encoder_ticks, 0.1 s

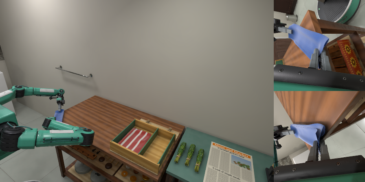R joints 71 36 -95 133 -159 61 -24, 472 19 20, 56 56 -61, -43 -44 -79, 7. L joints 86 31 -104 57 -36 95 -25, 642 189 18, -56 -56 -62, 44 43 -79, 7. Torso joints 537. Base. Camera -193 -1162 912, 80 44 -41, 50 -86 5
2850,2453,968,3561,239,2744,1774,7,3025,2401,865,2693,1638,3130,1769,7,537,0,0,2048

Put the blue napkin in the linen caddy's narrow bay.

2849,2452,968,3561,238,2745,1774,6,3025,2400,865,2692,1638,3132,1768,6,537,0,0,2048
